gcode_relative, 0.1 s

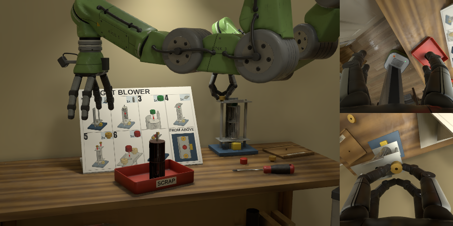R 604 -397 1078, 9 -11 -99, 76 66 0, 19, tips 19 -17 147, 18 18 147, -18 4 142, -18 -5 143. L 515 280 1113, 0 0 -100, 45 -89 0, 126, tips 18 74 147, 18 -74 147, -18 -74 147, -18 74 147. Base. Camera -372 916 1298, 68 -71 -18, -72 -69 0

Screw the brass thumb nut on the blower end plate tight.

T1 G91 G1 X-1.5 Y-0.9 Z0.0 A-0.1 B0.0 C-5.2 S4.5
